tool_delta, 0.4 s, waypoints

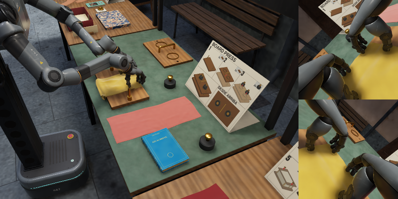R -94 856 1155, -1 100 -1, 72 1 69, 53, tips 17 12 123, 27 81 124, 6 82 124, -16 82 121. L -142 856 1266, -1 100 0, -100 -1 -7, 53, tips 17 -12 124, 27 -81 125, 6 -82 125, -16 -82 121. Base. Camera 899, 0 65 76, 100 1 0

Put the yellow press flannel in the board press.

R500499505500500500501t500500500i500500500m500500500r500500500 L501502504502500500501t500501500i500500500m500500500r500500500 B500500500
